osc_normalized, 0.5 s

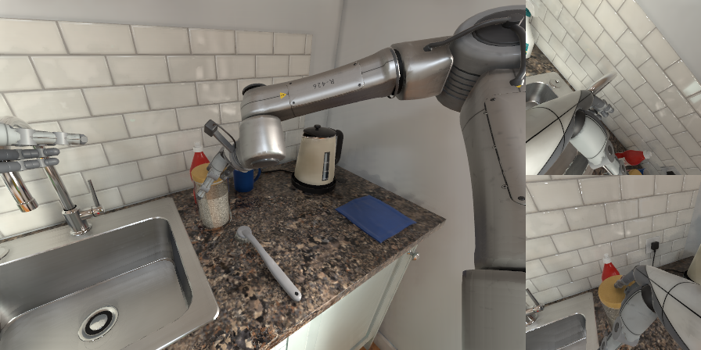R 622 -174 186, 38 56 -74, 83 -56 0, 74, tips 9 -10 133, 21 114 134, 7 47 80, -11 43 71. L 616 64 335, 46 -85 -26, -79 -52 33, 104, tips 9 10 133, 25 -112 135, 7 -113 135, -11 -113 131. Camera 129 -46 466, 75 -45 -48, -52 -86 0

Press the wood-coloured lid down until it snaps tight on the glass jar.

[0.001, 0.001, -0.001, 0.000, 0.000, 0.000, -0.39, 0.000, 0.000, 0.000, -0.026, -0.006, 0.003, 0.000, 0.000, 0.000, 0.000, 0.000, 0.000, 0.004, 0.002, -0.002, 0.000, 0.000, 0.000, -1.00, 0.000, 0.000, 0.000, 0.000, 0.000, 0.000, 0.000, 0.000, 0.000, 0.000, 0.000, 0.000]
